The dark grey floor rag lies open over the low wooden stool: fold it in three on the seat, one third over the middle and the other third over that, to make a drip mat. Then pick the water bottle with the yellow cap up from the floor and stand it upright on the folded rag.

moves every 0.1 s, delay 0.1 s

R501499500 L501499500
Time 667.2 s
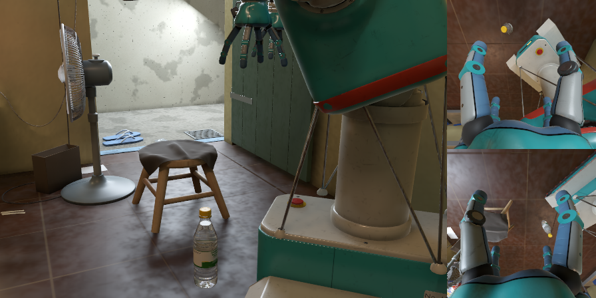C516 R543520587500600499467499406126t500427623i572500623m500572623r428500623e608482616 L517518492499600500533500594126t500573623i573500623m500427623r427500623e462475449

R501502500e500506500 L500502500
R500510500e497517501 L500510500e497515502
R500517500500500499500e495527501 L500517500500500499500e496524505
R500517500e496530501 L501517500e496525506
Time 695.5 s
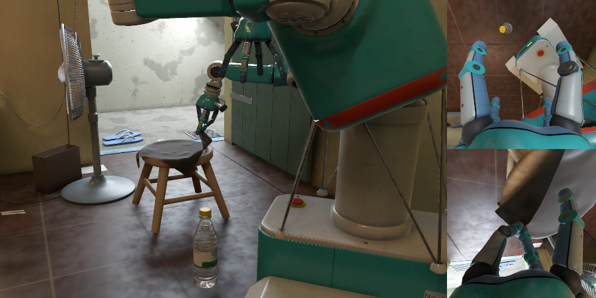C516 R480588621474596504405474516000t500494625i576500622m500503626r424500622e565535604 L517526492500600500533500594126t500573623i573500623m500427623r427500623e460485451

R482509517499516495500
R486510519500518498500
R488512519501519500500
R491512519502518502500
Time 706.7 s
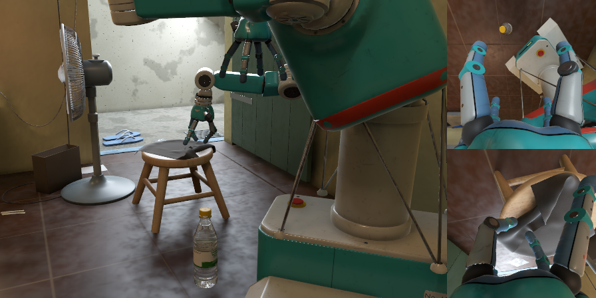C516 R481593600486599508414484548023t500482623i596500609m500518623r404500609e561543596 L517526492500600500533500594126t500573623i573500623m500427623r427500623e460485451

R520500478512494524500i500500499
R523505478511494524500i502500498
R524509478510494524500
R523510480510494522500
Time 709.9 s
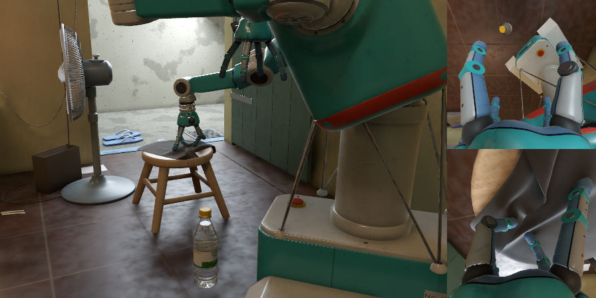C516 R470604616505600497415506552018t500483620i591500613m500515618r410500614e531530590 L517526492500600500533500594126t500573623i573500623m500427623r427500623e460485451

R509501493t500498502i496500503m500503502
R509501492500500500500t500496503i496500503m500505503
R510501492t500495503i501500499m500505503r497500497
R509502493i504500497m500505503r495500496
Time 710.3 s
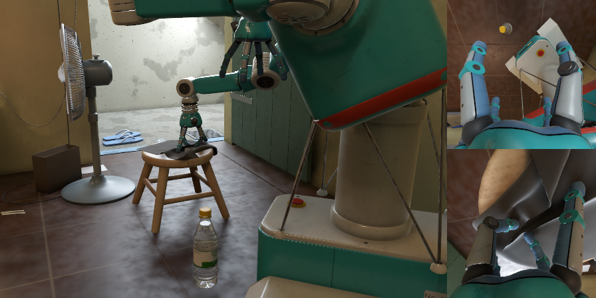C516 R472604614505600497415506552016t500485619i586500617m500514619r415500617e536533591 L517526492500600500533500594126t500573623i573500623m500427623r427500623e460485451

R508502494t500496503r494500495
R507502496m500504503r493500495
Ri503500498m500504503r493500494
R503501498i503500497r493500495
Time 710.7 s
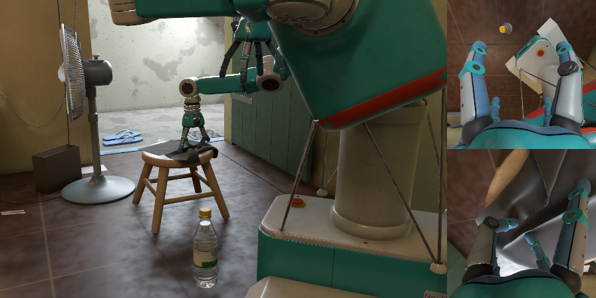C516 R474603612504600497415505552021t500483621i590500614m500517621r412500615e540536592 L517526492500600500533500594126t500573623i573500623m500427623r427500623e460485451

R503496499i503500497
R503487499i503500497r496500496
R501477500
R502476496502499503500t500494501i505500495m500505501r496500497
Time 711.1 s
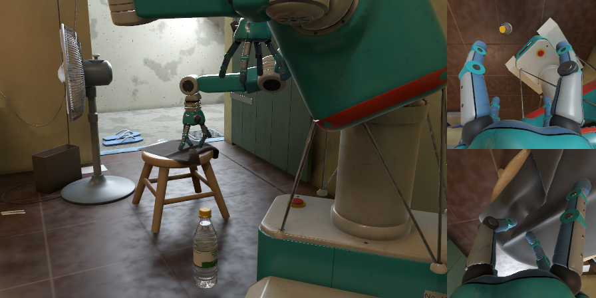C516 R475600611505600497415506552026t500481623i590500614m500520623r407500611e542536593 L517526492500600500533500594126t500573623i573500623m500427623r427500623e460485451

R508483487506498510500
R513490479509497515500t500495500
R515491474511496519500i505500496m500502500
R516492469512494522500e557516501
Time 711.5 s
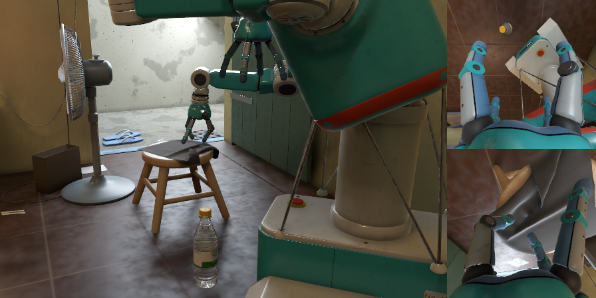C516 R478594607492600505414491550035t500476623i591500613m500524623r404500608e554540596 L517526492500600500533500594126t500573623i573500623m500427623r427500623e460485451

R520496466513494524500
R523502465513495525500
R525508464512496526500
R527511463512496526500i501500499
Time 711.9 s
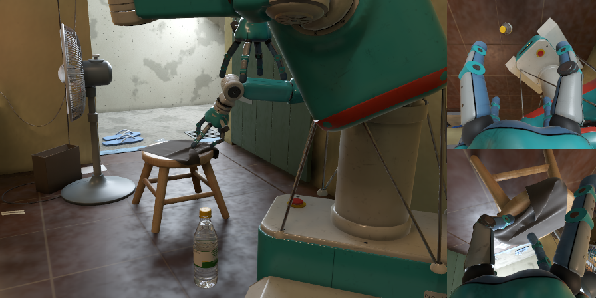C516 R486592593458588521420453538036t500475623i595500609m500524623r404500608e580547594 L517526492500600500533500594126t500573623i573500623m500427623r427500623e460485451

R520508472509496519500
R509502488
R502500498501500502500
R500499500
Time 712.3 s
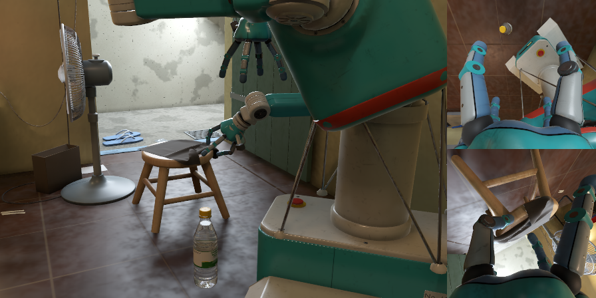C516 R493595582435571528435429528036t500475623i595500609m500525623r404500608e598552583 L517526492500600500533500594126t500573623i573500623m500427623r427500623e460485451

hold
Rt500497501i500500499m500503501r502500501
Rt500485504i494500505m500516504r507500506
Rt500470504i487500509m500529503r515500510
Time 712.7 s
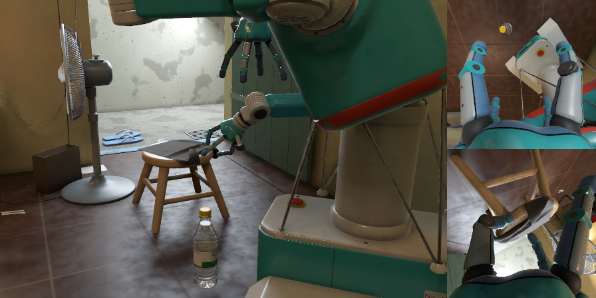C516 R493595582435571528435429528039t500473624i594500610m500526624r405500609e598552582 L517526492500600500533500594126t500573623i573500623m500427623r427500623e460485451

Rt500460500i485500510m500541500r520500513
Rt500468497i484500508m500532497r518500510
Ri490500504m500523496
Rt500491498i496500501
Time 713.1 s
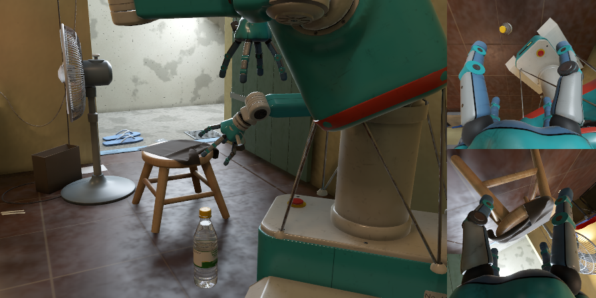C516 R493595582435571528435429528113t500436626i577500622m500562626r422500621e598552582 L517526492500600500533500594126t500573623i573500623m500427623r427500623e460485451

Rt500495498i501500498
Rt500499499i504500497m500501499r502500500
R493490508t500510499i494500497m500491499r510500500
R481477520t500513500i492500497m500489499r512500500
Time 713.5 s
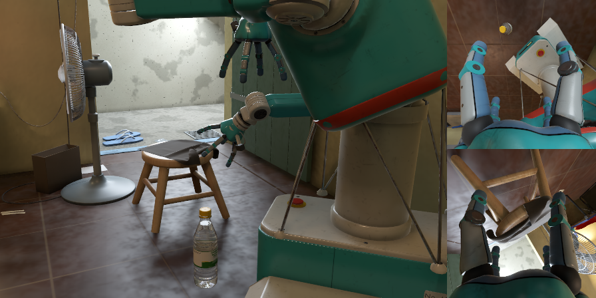C516 R493595582435571528435429528126t500428623i569500626m500571624r428500623e598552582 L517526492500600500533500594126t500573623i573500623m500427623r427500623e460485451

R474475528498499495500t500512500i492500497m500489500r511500500
R472483530495498487500t500501500i496500498m500496500r504500500
R472494530492497479500t500499500i498500499m500497500r503500500
R472503529490496474500t500499500
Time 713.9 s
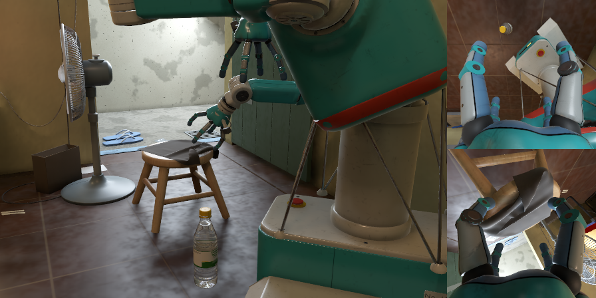C516 R482588594444580524426440530108t500439624i560500624m500560623r440500623e586547593 L517526492500600500533500594126t500573623i573500623m500427623r427500623e460485451

R474507528489496472500t500502500
R476507525490497474500t500501500i498500500m500497500r503500500
R478507522491497476500i500500499m500501500r500500499
R482509518492497480500t500501500i501500500m500501500r499500500
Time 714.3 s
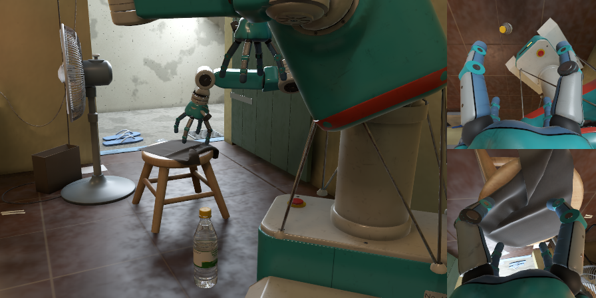C516 R471592605479597508407478531105t500439624i558500623m500558623r442500623e558538600 L517526492500600500533500594126t500573623i573500623m500427623r427500623e460485451

R486510514493498484500t500502500i501500500m500501500r499500500
R492514509496499490500
R497516504499499496500
R501515502
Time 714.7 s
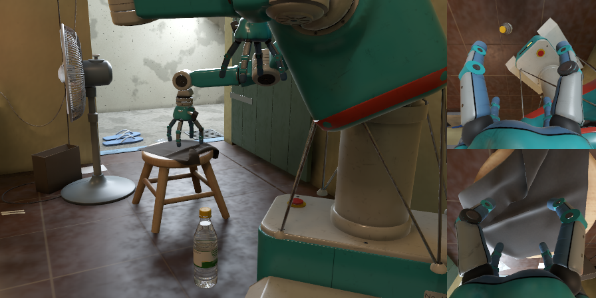C516 R466598611500600500404500528104t500441623i559500623m500559623r441500623e536531594 L517526492500600500533500594126t500573623i573500623m500427623r427500623e460485452

R500511501
R501509500
R501507500
R501505500
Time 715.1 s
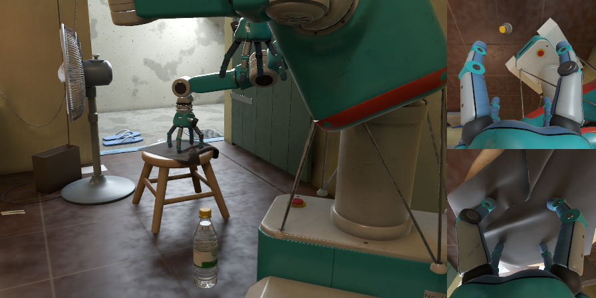C516 R466603611499600500404499528104t500441623i559500623m500558623r441500623e534531592 L517526492500600500533500594126t500573623i573500623m500427623r427500623e460485451

hold
Rt500501500
Rm500501500
Rt500499500i502500500m500504500r498500500
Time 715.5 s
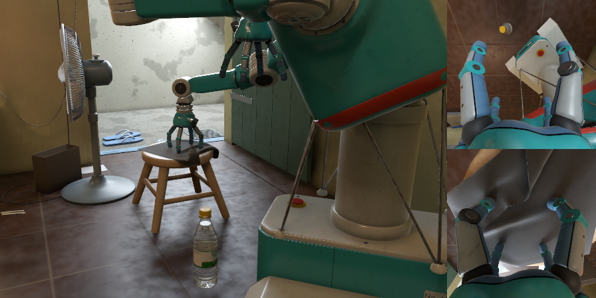C516 R466603611499600500404499528105t500440623i559500623m500558623r441500623e534531592 L517526492500600500533500594126t500573623i573500623m500427623r427500623e460485451

R500504498500499499500t500498500i503500500m500505500r496500500
R497504496500498499500m500505500
R494504493500496499500i503500500m500504500r497500500
R491504491500494499500t500499500i503500500r498500500
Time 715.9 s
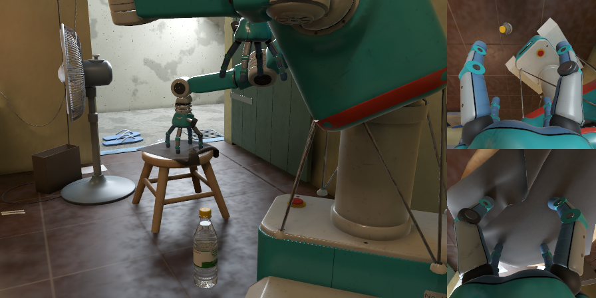C516 R465603611499600500404499526110t500438623i560500623m500562623r438500623e533531591 L517526492500600500533500594126t500573623i573500623m500427623r427500623e460485451

R489504490500492499500
R489504489500492499500i503500500
R492504490501494500500t500501500
R494504492501495500500i503500500
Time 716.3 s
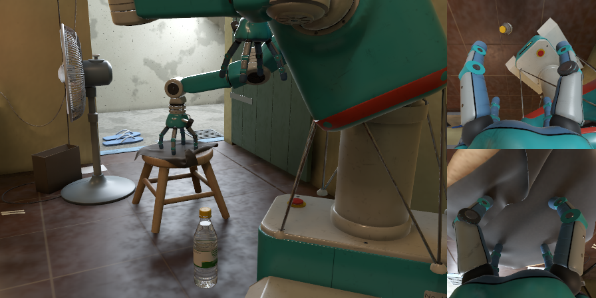C516 R459603607499600500401499515113t500437623i561500623m500563623r437500623e527529587 L517526492500600500533500594126t500573623i573500623m500427623r427500623e460485451

R497501495m500500501r499500500
R499497497m500498500r501500500
R501489499t500501501
R501479500t500503501i497500501m500496501r503500501
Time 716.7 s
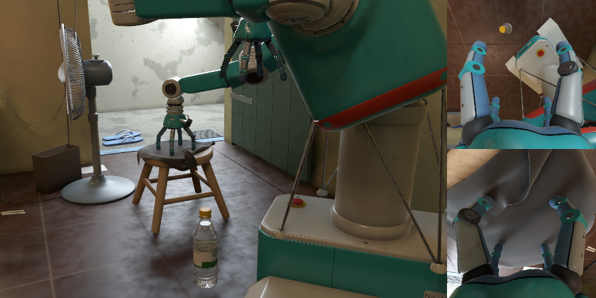C516 R458602605499600500401499512112t500438623i563500623m500563623r437500623e526529586 L517526492500600500533500594126t500573623i573500623m500427623r427500623e460485451

R500476500t500501500i499500500m500499500r501500500
R500478499i498500500
R501485500t500499500
R501493500t500499500
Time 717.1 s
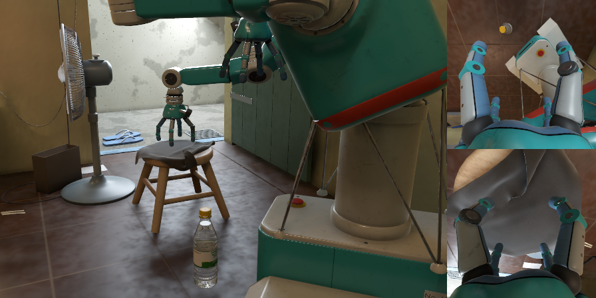C516 R458593605499600501401499512109t500439623i562500624m500561623r439500623e529528590 L517526492500600500533500594126t500573623i573500623m500427623r427500623e460485452

hold
hold
Rt500499500i502500500m500501500r499500500
Rt500497500i508500498m500503500r491500499
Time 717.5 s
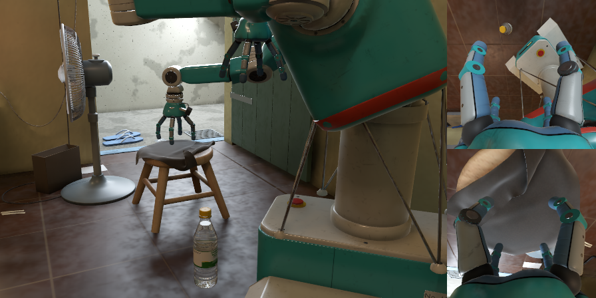C516 R458593605499600500401499512110t500439623i561500623m500561623r439500623e529528591 L517526492500600500533500594126t500573623i573500623m500427623r427500623e460485452

Rt500493500i522500494m500507500r481500495
Rt500493501i526500490m500509500r472500490
Rt500493500i523500489m500508500r475500488
Ri514500491m500505500r483500489
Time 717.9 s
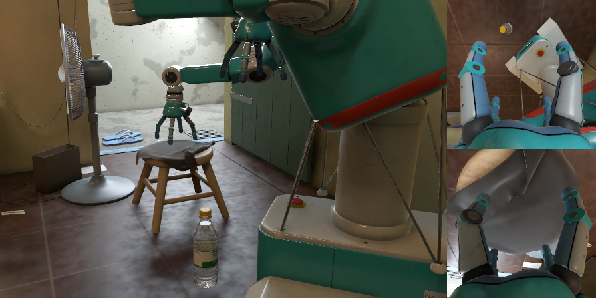C516 R458593605499600500401499512125t500431624i583500617m500569623r416500617e529528590 L517526492500600500533500594126t500573623i573500623m500427623r427500623e460485451

Rt500497499i508500495r493500494
Rr497500497
Rt500499500i503500498r497500497
R503498497501502502500t500507500i502500498m500493500
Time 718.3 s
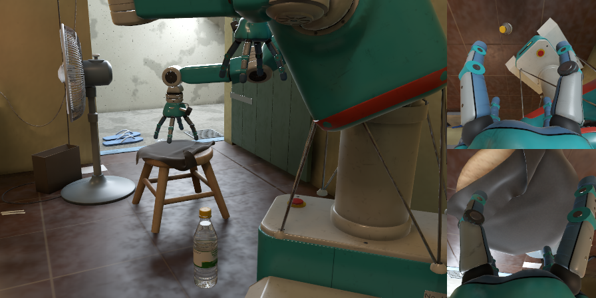C516 R458593605499600500401499512126t500428623i594500610m500573623r408500612e529528590 L517526492500600500533500594126t500573623i573500623m500427623r427500623e460485451

R510496490503508507500t500513500m500488500
R517494484504512511500m500489500e541519516
R521493479505515513500t500509500m500490500
R523492475505518515500t500506500m500489500
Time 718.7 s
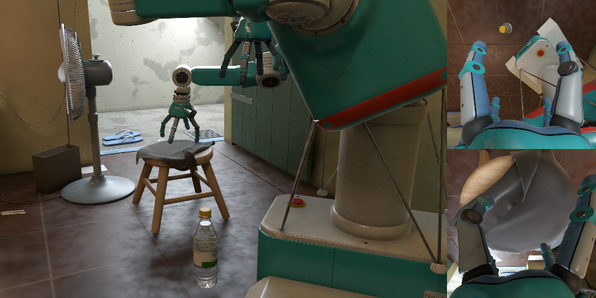C516 R462592601491599505403490522111t500439623i596500609m500562624r408500612e539533594 L517526492500600500533500594126t500573623i573500623m500427623r427500623e460485451

R526493472506519517500t500505500m500489500
R527495472507518518500t500505500m500489500
R528501472509517518500t500506500m500489500
R529509472512514519500t500507500m500489500
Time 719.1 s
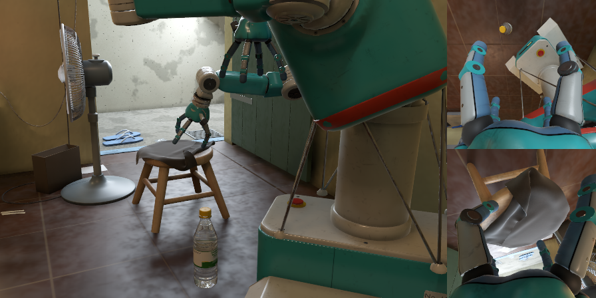C516 R474589589467592521421461547090t500446623i596500608m500549624r408500612e560542595 L517526492500600500533500594126t500573623i573500623m500427623r427500623e460485451

R529513472514512520500t500508500m500489500
R529515473515512519500t500508500m500488500
R522510479512509515500t500508500m500488500
R511503490506504508500t500508500m500487500
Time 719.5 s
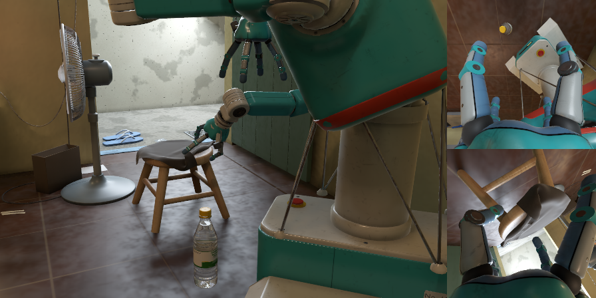C516 R486595577451574545445433550068t500456623i596500608m500536624r408500612e577553585 L517526492500600500533500594126t500573623i573500623m500427623r427500623e460485451

Rt500512500m500494500
R500499500t500512500m500494500
Rt500512500
Rt500502499i500500501m500493498
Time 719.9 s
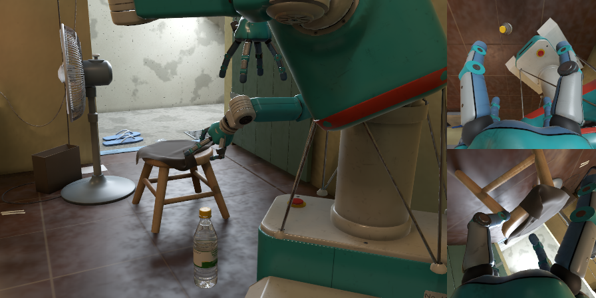C516 R488595576448571548449429549048t500467623i596500608m500528624r408500612e581555581 L517526492500600500533500594126t500573623i573500623m500427623r427500623e460485451

Rt500505498i498500502m500488496r498500498
R500499500501500501500t500498500i501500500m500505500r497500497
R497504501505498506500
R494509501509496510500i501500499
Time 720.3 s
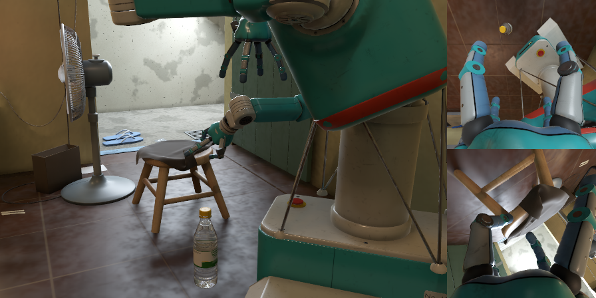C516 R487595576447569549450428547037t500472623i596500609m500522622r408500612e581556581 L517526492500600500533500594126t500573623i573500623m500427623r427500623e460485451

R494511500511495513500
R494510500511495514500
R494510500511494513500i502500498e502503495
R492510500511494512500e498503496
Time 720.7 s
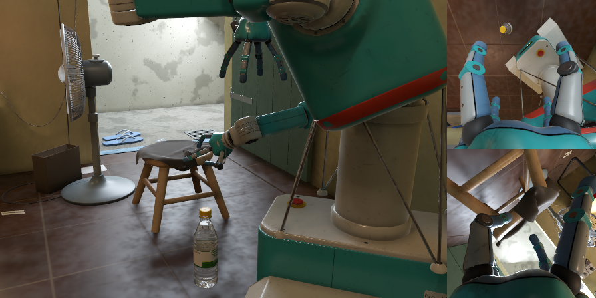C516 R484600577434552554460415534046t500470623i595500610m500529623r408500612e584557578 L517526492500600500533500594126t500573623i573500623m500427623r427500623e460485451

R491509503507496508500
R490508506503498504500
R489507508
R490507508
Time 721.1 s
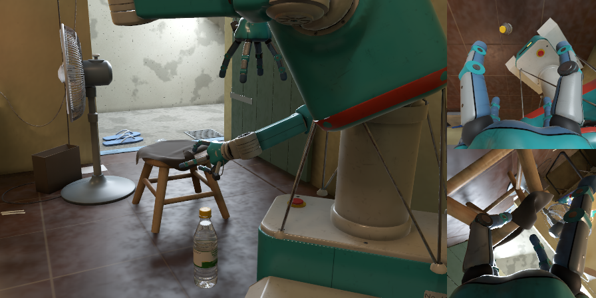C516 R480605578425537555470407522046t500470623i595500610m500530623r408500612e582558577 L517526492500600500533500594126t500573623i573500623m500427623r427500623e460485451

R492507506
R495507504
R497507502
R499506501
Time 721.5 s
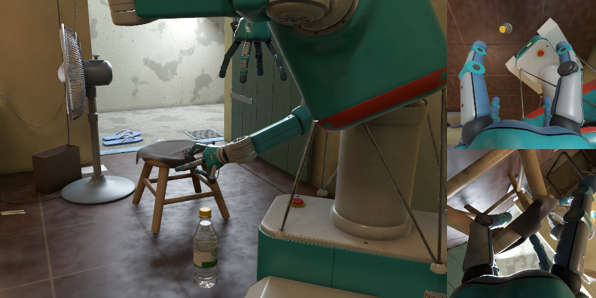C516 R476608581425537555470407522046t500470623i595500610m500530623r408500612e578558576 L517526492500600500533500594126t500573623i573500623m500427623r427500623e460485451

R500503500
Rr496500497
R500499500r496500496
Rr495500496
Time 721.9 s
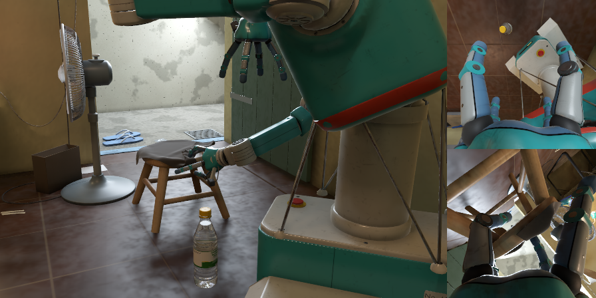C516 R476610581425537555470407522047t500470623i595500610m500530623r407500612e577559575 L517526492500600500533500594126t500573623i573500623m500427623r427500623e460485451

hold
Rm500498499
R500499501r498500498
R500498501
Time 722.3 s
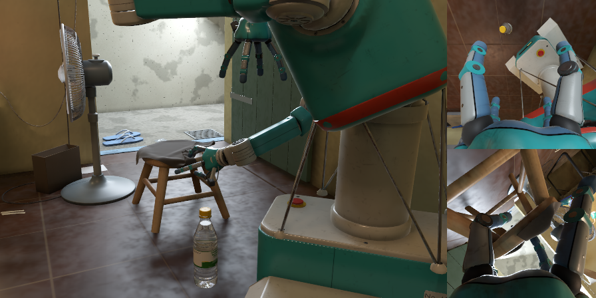C516 R476610581425537555470407522047t500470623i595500610m500530623r404500609e577559575 L517526492500600500533500594126t500573623i573500623m500427623r427500623e460485451

hold
Rr498500498
hold
hold
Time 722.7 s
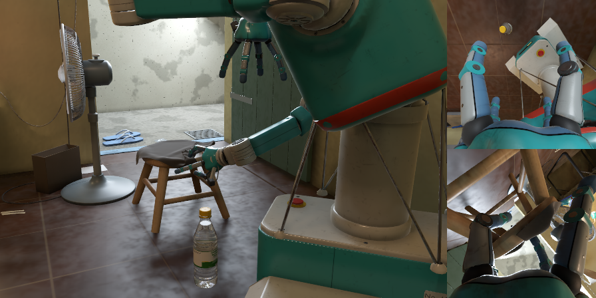C516 R476610581425537555470407522047t500470623i595500610m500530623r405500610e577559576 L517526492500600500533500594126t500573623i573500623m500427623r427500623e460485451

R498496497500504500500t500505500i502500498m500495500r498500498
R496494494500508500500m500496500
R495494492499510499500t500505500m500496500
R495495493497509497500t500505500m500496500
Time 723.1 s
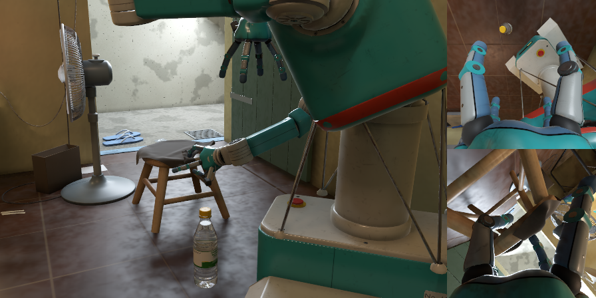C516 R475609580430538560471407525039t500474623i595500610m500527623r406500610e576560573 L517526492500600500533500594126t500573623i573500623m500427623r427500623e460485451

R496496496496505496500t500505500i502500498m500496500
R499495499495502495500t500505500m500496500
R500494500494501494500t500505500m500496500e498497507
R500494501493500493500t500505500m500496500
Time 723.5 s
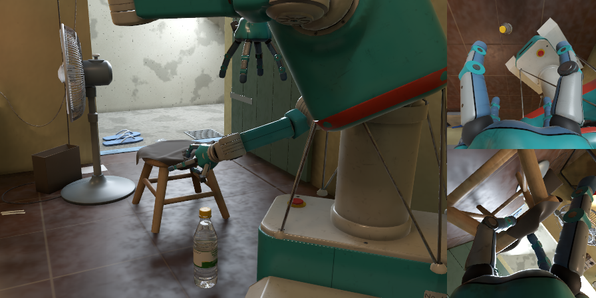C516 R474608578436545562468411531031t500479623i594500610m500523623r406500610e573561569 L517526492500600500533500594126t500573623i573500623m500427623r427500623e460485451

R500493501493500493500t500505500m500495500
R500493500495500495500t500505500m500495500
R501492499497500497500t500505500m500495500
R502492498499500499500t500505500m500495500
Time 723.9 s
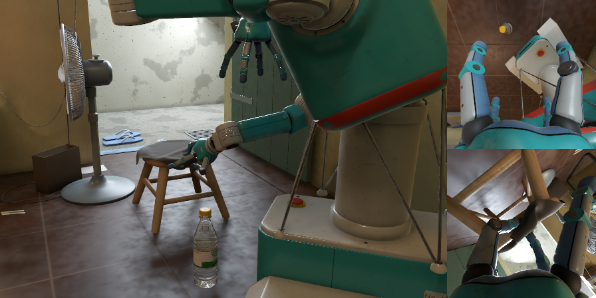C516 R474606578441557557459418540019t500486623i594500610m500518623r406500610e572560572 L517526492500600500533500594126t500573623i573500623m500427623r427500623e460485451

R502493498t500505500m500495500
R502494498t500505500m500495500
R502495498t500505500m500495500
R502495498t500505500m500495500
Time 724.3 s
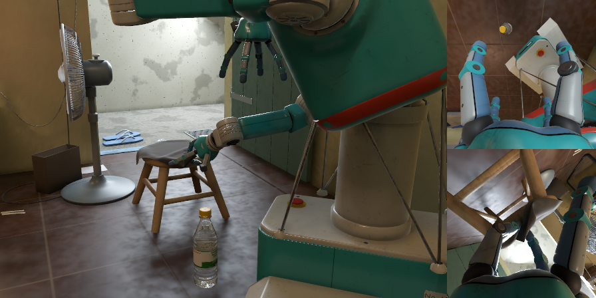C516 R475603577441557557459418540008t500492623i594500610m500513623r406500610e573560573 L517526492500600500533500594126t500573623i573500623m500427623r427500623e460485451

Rt500505500m500495500
Rt500506500m500494500
R501498500t500506500m500494500
Rt500505499m500492500
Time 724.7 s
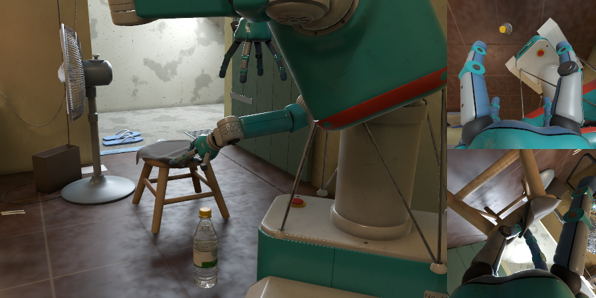C516 R475602577441557557459418540000t500497625i594500610m500509625r406500610e573560573 L517526492500600500533500594126t500573623i573500623m500427623r427500623e460485451

Rm500490500
R500498500t500505497m500489498
Rt500511494i501500499m500486491r499500499
Rt500516490i498500501m500479484r502500502
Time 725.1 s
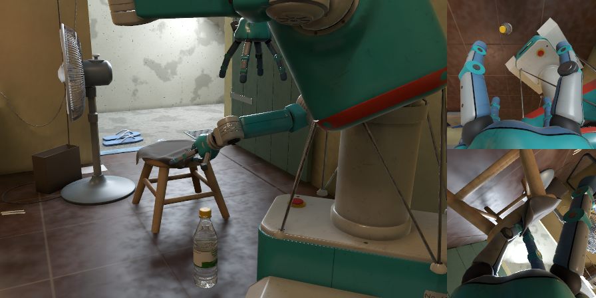C516 R475602577441557557459418540000t500496626i594500610m500507628r405500610e573560573 L517526492500600500533500594126t500573623i573500623m500427623r427500623e460485451

Rt500520487i495500504m500475480r505500504
Ri494500504r506500505
Ri496500503r506500505
R501498500i498500502m500474482r505500504
